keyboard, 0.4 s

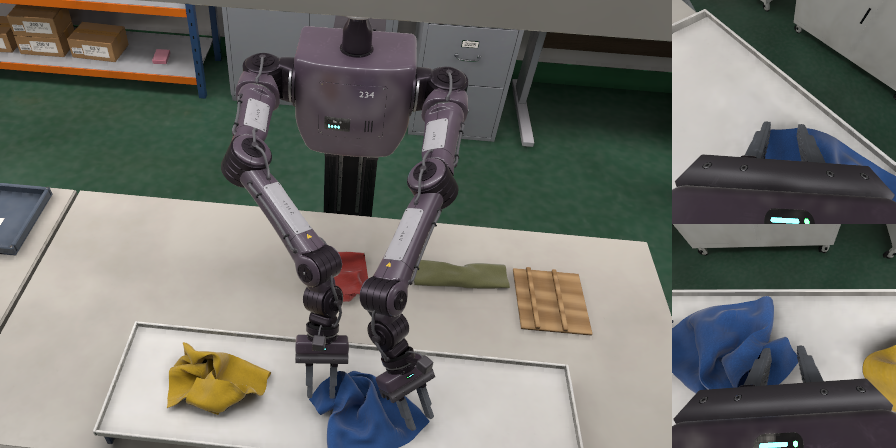R 7 1224 679, 0 82 -57, -100 0 -1, 37. L 213 1224 621, 35 77 -53, -83 0 -55, 38. Base. Camera 2130, 2 72 69, 100 -3 0

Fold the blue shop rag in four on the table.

R> a1 f16 s2 x4 L> a1 f15 w2
